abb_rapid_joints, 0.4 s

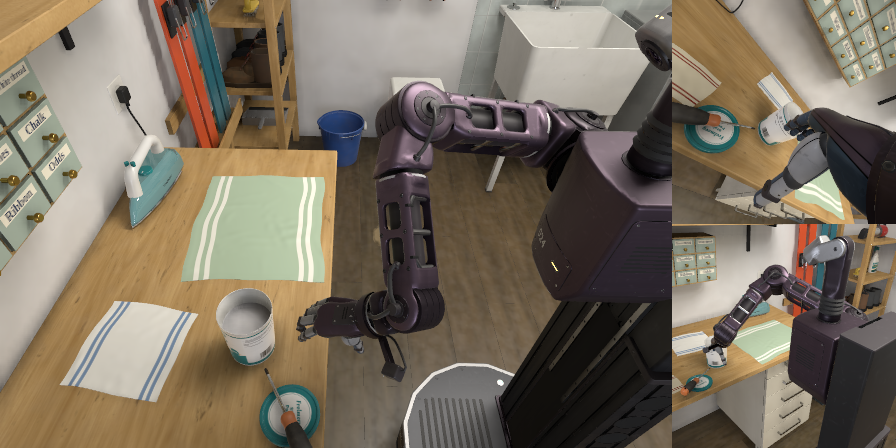R joints 110 -12 -123 98 70 -81 120, 469 97 159, 8 -21 -98, 98 -17 12, 81, tips 13 -10 103, 18 88 104, 3 90 105, -10 88 103, -24 87 86. Torso joints 680. Camera 453 463 786, 2 -72 -69, -100 -3 0
MoveAbsJ [109.7,-11.5,-123.3,97.7,69.7,-80.6,120.0], vmax, fine, tool0;
g_MoveTo 80.6;
Set_thumb [12.9,-10.1,103.3];
Set_index [17.9,88.3,104.3];
Set_middle [3.3,89.7,105.4];
Set_ring [-10.4,88.2,102.5];
Set_little [-24.0,86.8,86.3];
Set_torso [680.0];

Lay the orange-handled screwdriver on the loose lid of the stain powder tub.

MoveAbsJ [111.8,-11.0,-123.2,100.6,71.3,-80.5,121.3], vmax, fine, tool0;
Set_thumb [13.0,-10.8,103.3];
Set_index [17.9,89.1,104.0];
Set_middle [3.4,90.1,105.3];
Set_ring [-10.4,90.2,101.7];
Set_little [-23.3,88.3,85.3];
